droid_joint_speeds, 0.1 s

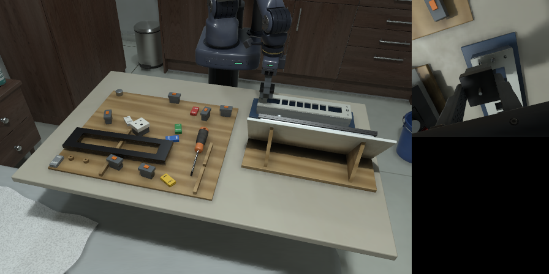R joints -25 39 84 0 57 120, 492 200 121, 1 0 -100, -100 9 -1, 43. Torso joints 492. Base. Camera 1483 125 715, -76 -10 -64, -14 99 0

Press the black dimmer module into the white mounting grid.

[-0.16, 0.10, 0.11, 0.00, -0.21, 0.16, 0.70, 0.000, 0.000, 0.000, 0.00]
